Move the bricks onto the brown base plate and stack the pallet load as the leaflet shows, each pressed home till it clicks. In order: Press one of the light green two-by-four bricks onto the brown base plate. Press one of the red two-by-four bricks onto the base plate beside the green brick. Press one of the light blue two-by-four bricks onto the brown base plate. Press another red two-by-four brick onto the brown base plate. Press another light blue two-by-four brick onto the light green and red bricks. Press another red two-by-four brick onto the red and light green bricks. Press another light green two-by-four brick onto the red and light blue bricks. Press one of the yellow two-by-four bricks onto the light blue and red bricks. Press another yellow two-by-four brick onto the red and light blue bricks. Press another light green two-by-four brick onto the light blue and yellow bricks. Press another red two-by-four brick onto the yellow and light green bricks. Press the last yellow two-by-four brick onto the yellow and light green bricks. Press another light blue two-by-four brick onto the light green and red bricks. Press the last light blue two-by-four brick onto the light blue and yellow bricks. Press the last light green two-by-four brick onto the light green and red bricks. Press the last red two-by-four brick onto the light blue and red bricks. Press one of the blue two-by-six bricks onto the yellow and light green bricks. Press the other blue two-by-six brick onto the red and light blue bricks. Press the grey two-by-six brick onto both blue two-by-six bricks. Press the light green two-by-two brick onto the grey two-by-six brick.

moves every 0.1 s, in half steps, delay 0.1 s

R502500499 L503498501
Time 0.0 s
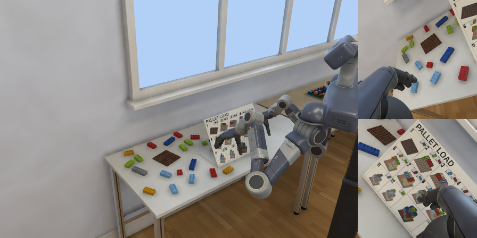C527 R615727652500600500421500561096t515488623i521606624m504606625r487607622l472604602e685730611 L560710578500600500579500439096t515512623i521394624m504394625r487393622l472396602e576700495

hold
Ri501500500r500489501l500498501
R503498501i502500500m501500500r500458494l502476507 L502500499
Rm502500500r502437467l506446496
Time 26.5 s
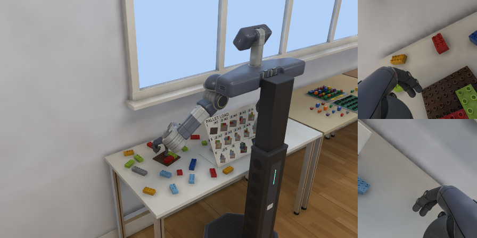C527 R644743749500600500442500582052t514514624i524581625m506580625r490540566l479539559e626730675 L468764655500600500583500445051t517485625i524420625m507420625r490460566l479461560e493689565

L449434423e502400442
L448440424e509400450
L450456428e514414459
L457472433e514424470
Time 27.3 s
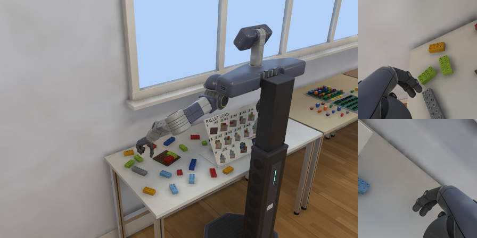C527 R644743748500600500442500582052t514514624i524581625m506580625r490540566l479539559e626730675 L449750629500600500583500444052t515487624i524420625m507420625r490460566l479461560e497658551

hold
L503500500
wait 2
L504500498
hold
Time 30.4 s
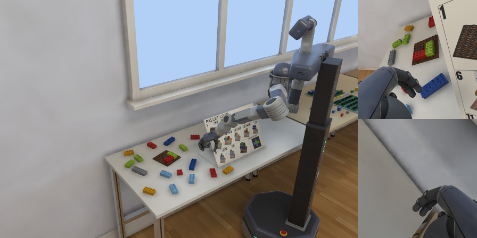C527 R684744817500600500418500558052t515514624i524581625m506580625r490540566l479539559e691730742 L541750640500600500597500475052t515487624i524420625m507420625r490460566l479461560e611659581

hold
hold
hold
hold
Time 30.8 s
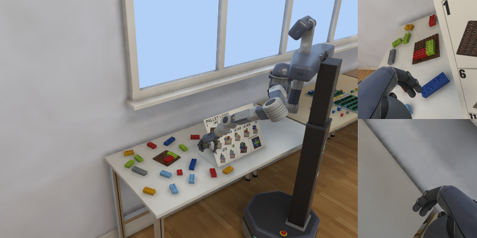C527 R684743816500600500418500558052t515514624i524581625m506580625r490540566l479539559e691730741 L540750639500600500597500475052t515487624i524420625m507420625r490460566l479461560e610659581

R492474486500496500500
R473450462500490500500
R449458435500482500500
R433480415500476500500
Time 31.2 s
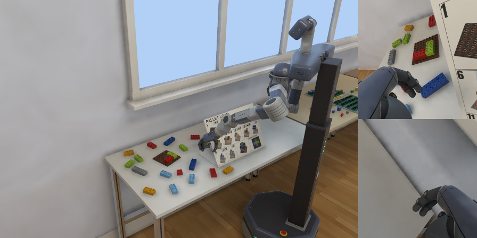C527 R677736809500600501414500551052t515514624i524581625m506580625r490540566l479539559e692730739 L540750639500600500597500475052t515487624i524420625m507420625r490460566l479461560e610659581

R427494404498474501500
R426498403498474501500
R425498404498474501500
R423500405498470501500
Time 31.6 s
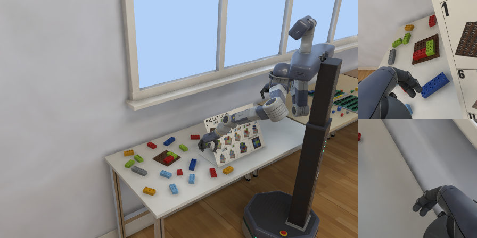C527 R661735787501600500406501533052t515514624i524581625m506581625r490540566l479539559e704729724 L540750639500600500597500475052t515487624i524420625m507420625r490460566l479461560e610659581

R423506412500460503500
R428514423500450503500
R438524444498444501500
R448530461498440501500
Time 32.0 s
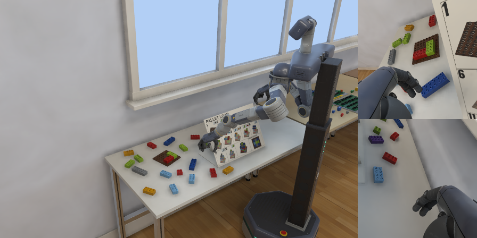C527 R646737771500600500400500503052t515514624i524581625m506581625r490540566l479539559e710728723 L540750639500600500597500475052t515487624i524420625m507420625r490460566l479461560e610659581

R456532472498438501500
R458530476498438501500
R458530476498440501500
R458532476500440503500
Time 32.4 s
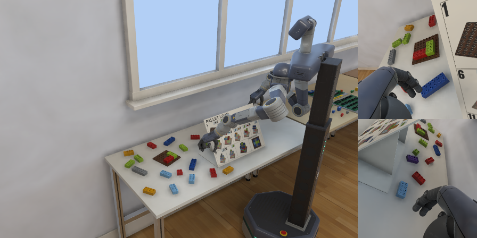C527 R634745764501600499412500452052t515514624i524581625m506581625r490540566l479539559e701730733 L540750639500600500597500475052t515487624i524420625m507420625r490460566l479461560e610659581

R461532476501440502500
R461530476500440500500
R460530475500440500500
R460530475498440501500
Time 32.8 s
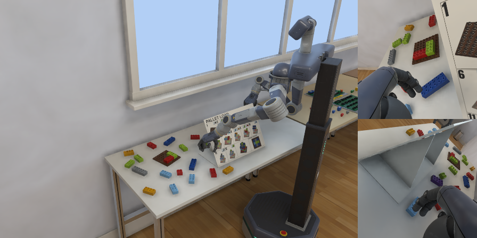C527 R625752759501600500443500418052t515514624i524581625m506581625r490540566l479539559e691730740 L540750639500600500597500475052t515487624i524420625m507420625r490460566l479461560e611659581

R460530475498440501500
R461530476501440502500
R461530476501440502500
R458530476500440500500
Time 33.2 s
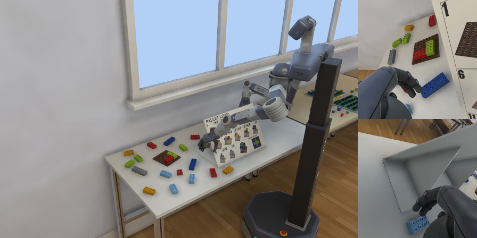C527 R615759753500600500487500401052t515514624i524581625m506581625r490540566l479539559e679728747 L540750639500600500597500475052t515487624i524420625m507420625r490460566l479461560e611659581

R460530475500440500500
R460530475498440501500
R460530475498440501500
R461530476500442503500
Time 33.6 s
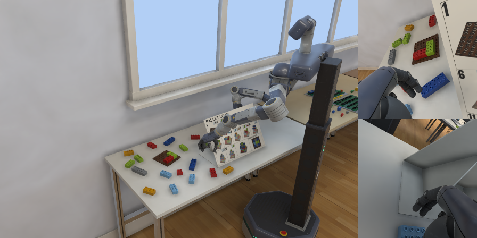C527 R607765748501600500527499404052t515514624i524581625m506581625r490540566l479539559e668724751 L540750639500600500597500475052t515487624i524420625m507420625r490460566l479461560e611659581

R469528480501452502500
R478524486500464500500
R490512493498480501500
R499502498
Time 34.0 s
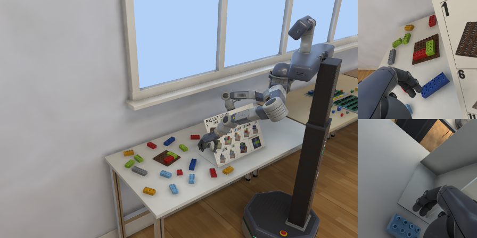C527 R600771744501600500558499419052t515514624i524581625m506581625r490540566l479539559e655716753 L540750639500600500597500475052t515487624i524420625m507420625r490460566l479461560e611659581

hold
hold
hold
hold
hold
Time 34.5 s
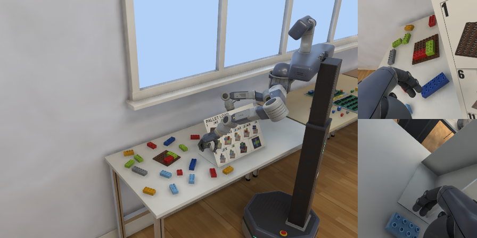C527 R600771744500600500558499419052t515514624i524581625m506581625r490540566l479539559e655716753 L540750639500600500597500475052t515487624i524420625m507420625r490460566l479461560e611659581

R504498499
hold
hold
hold
R504516499t500506500i500495500m500496500
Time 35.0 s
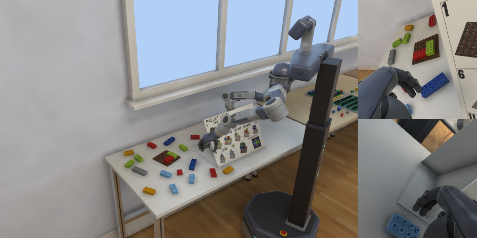C527 R600771744500600500558499419052t515514624i524581625m506581625r490540566l479539559e655716753 L540750639500600500597500475052t515487624i524420625m507420625r490460566l479461560e611659581

R507532500
R507534500i500495500m500496500
R504526499t500504500i500495500m500496500
R504514499t500503500i500495500m500496500
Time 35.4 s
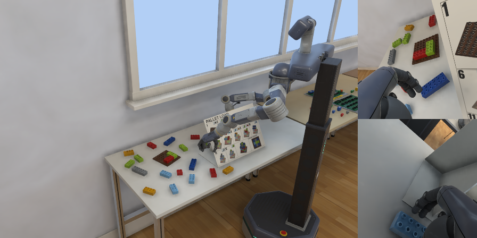C527 R601778744501600500558499419040t515520624i524574625m506575625r490540566l479539559e655717753 L540750639500600500597500475052t515487624i524420625m507420625r490460566l479461560e611659581

Rt500503500i500495500m500496500
Rt500503500i500495500m500496500
Rt500504500i500495500m500496500
Rt500504500i500495500m500496500
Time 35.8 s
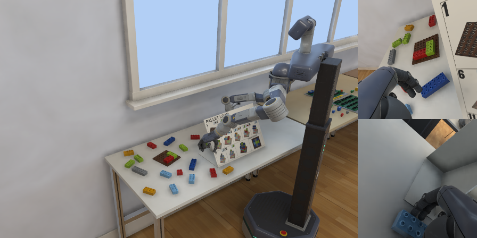C527 R601779743500600500558499419031t515523624i524568626m506570625r490540566l479539559e656717753 L540750639500600500597500475052t515487624i524420625m507420625r490460566l479461560e611659581

Rt500499500i500499500m500496500
Rm500496501
Rt501506499i500496499m500499500
R503496500500502500500t502521495i499490497m500494497r500500498l500500498
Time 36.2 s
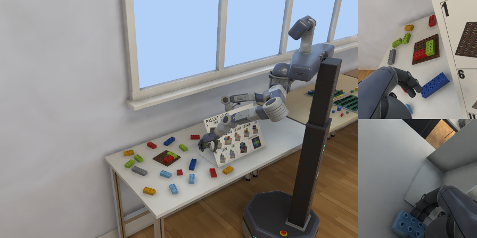C527 R601779743500600500558499419029t515522624i524567626m506567626r490540566l479539559e656717753 L540750639500600500597500475052t515487624i524420625m507420625r490460566l479461560e611659581

R502476499500516500500t503532489i498484495m500489494r500500497
R502456499500532500500t504534488i497482494m500486494r500500497l501500497
R502456499500544500500m499485494r500500497
R500462497500554500500r500500497l501501497
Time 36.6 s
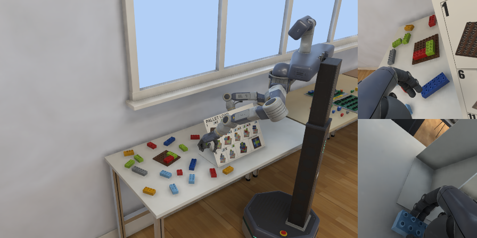C527 R601772743500600500539500408026t515526624i523566625m506567625r490540562l479539556e660720752 L540750639500600500597500475052t515487624i524420625m507420625r490460566l479461560e611659581

R495462496500560500500i498481494r500500497
R488458494500560500500r500500497l500500498
R481452487500560500500i498482494m500486494r500501497l500500498
R473448482500560500500
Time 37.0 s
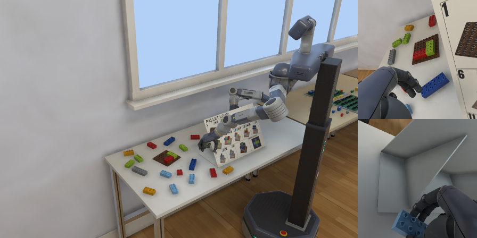C527 R599764742500600500500500400026t515526624i524566626m506566624r491540559l479540554e666723749 L540750639500600500597500475052t515487624i524420625m507420625r490460566l479461560e611659581

R467446482500560500500
R465446478500558500500t504533487r499501498l500501499
R464452474500558500500
R466458473500560500500
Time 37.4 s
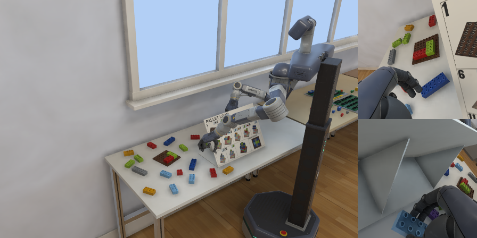C527 R590751736500600500451500413025t515526624i524566626m506567624r490541557l479541552e669725745 L540750639500600500597500475052t515487624i524420625m507420625r490460566l479461560e611659581

R467462474500560500500r500502499l500501499
R471466476500560500500
R472470478500560503500
R473472480500560503500
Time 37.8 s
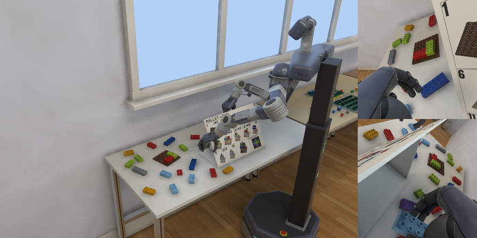C527 R582743731500600500417500444025t515526624i524566626m506567624r490543556l478542551e670726741 L540750639500600500597500475052t515487624i524420625m507420625r490460566l479461560e611659581

R473474480500560500500
R474478481500560500500
R476480483500560500500e487494475
R476482483500560500500e480492472
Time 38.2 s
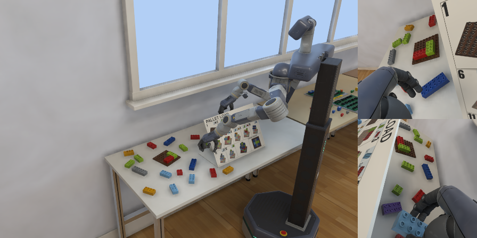C527 R577739727500600500402500481025t515526624i524566626m506567624r490543556l478542551e669726738 L540750639500600500597500475052t515487624i524420625m507420625r490460566l479461560e611659581

R475488486500560500500
R475490489501560502500
R473492490501560502500
R473496490500560500500
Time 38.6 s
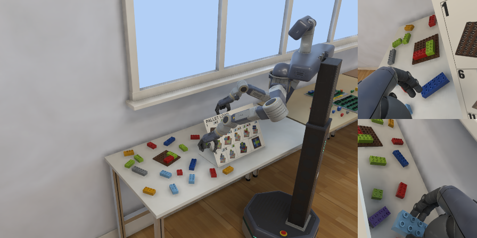C527 R570737724500600500404500527025t515526624i524566626m506567624r490543556l478542551e664723733 L540750639500600500597500475052t515487624i524420625m507420625r490460566l479461560e611659581

R471496494500560500500
R468496500500560500500
R464498508500558500500
R459498515501558502500
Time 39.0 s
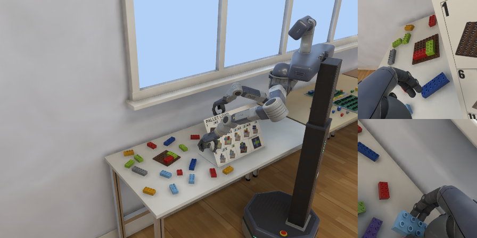C527 R563736724500600500425501567025t515526624i524566626m506567624r490543556l478542551e655717726 L540750639500600500597500475052t515487624i524420625m507420625r490460566l479461560e611659581

R455498522501560502500
R454498525500558500500
R461498525500548500500
R472498520500536503500
